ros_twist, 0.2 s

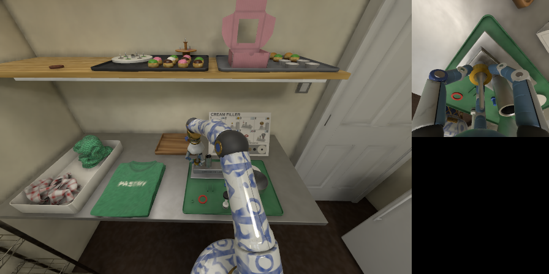R 627 90 94, 0 -3 -100, 0 -100 3, 35, tips 0 -25 146, 22 12 146, -23 13 146. Base. Camera 26 137 721, 79 -13 -60, -16 -99 0

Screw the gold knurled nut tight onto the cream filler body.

twist: {linear: {x: 0.000, y: 0.000, z: 0.000}, angular: {x: 0.01, y: 0.01, z: -1.77}}
gripper: {position: 0.020}
thumb: {thumb_x: 0.000, thumb_y: 0.000, thumb_z: 0.000}
index: {index_x: 0.000, index_y: 0.000, index_z: 0.000}
middle: {middle_x: 0.000, middle_y: 0.000, middle_z: 0.000}
cmd_vel: {linear: {x: 0.000, y: 0.000}, angular: {z: 0.00}}
